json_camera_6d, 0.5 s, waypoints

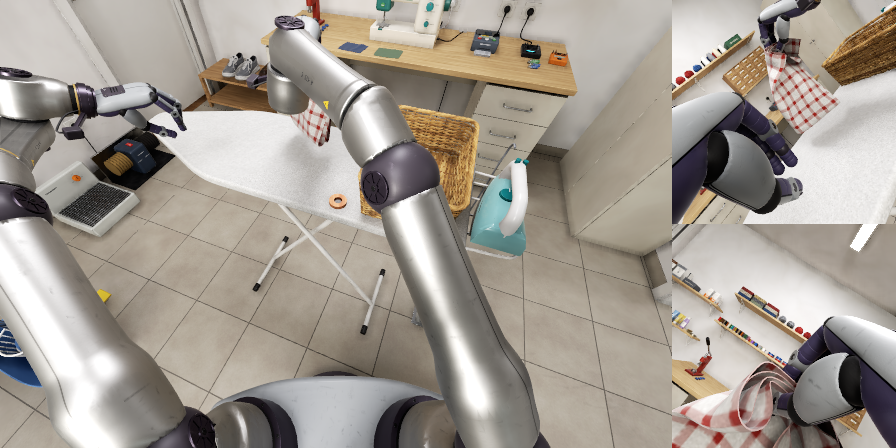R -72 -413 662, 9 -27 96, 6 -96 -27, 0, tips 19 42 138, 23 60 139, 6 58 139, -12 55 134. L -392 -233 670, 34 30 89, -75 66 7, 12, tips 17 -37 137, 24 -66 138, 5 -66 138, -13 -67 134. Camera 1436, 0 -61 -79
{"right": {"position": [-0.072, -0.413, 0.662], "rotation": [-0.994, -0.084, 0.070, 0.062, -0.960, -0.274], "gripper": 0.000, "thumb": [0.019, 0.042, 0.138], "index": [0.023, 0.060, 0.139], "middle": [0.006, 0.058, 0.139], "ring": [-0.012, 0.055, 0.134]}, "left": {"position": [-0.392, -0.233, 0.670], "rotation": [0.563, 0.695, -0.446, -0.752, 0.655, 0.072], "gripper": 0.012, "thumb": [0.017, -0.037, 0.137], "index": [0.024, -0.066, 0.138], "middle": [0.005, -0.066, 0.138], "ring": [-0.013, -0.067, 0.134]}}

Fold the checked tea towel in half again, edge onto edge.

{"right": {"position": [-0.072, -0.413, 0.662], "rotation": [-0.994, -0.084, 0.070, 0.062, -0.960, -0.274], "gripper": 0.000, "thumb": [0.022, 0.088, 0.113], "index": [0.021, 0.032, 0.125], "middle": [0.005, 0.043, 0.130], "ring": [-0.012, 0.053, 0.134]}, "left": {"position": [-0.392, -0.233, 0.670], "rotation": [0.563, 0.695, -0.447, -0.752, 0.655, 0.072], "gripper": 0.012, "thumb": [0.017, -0.037, 0.137], "index": [0.024, -0.066, 0.137], "middle": [0.005, -0.066, 0.138], "ring": [-0.013, -0.067, 0.133]}}
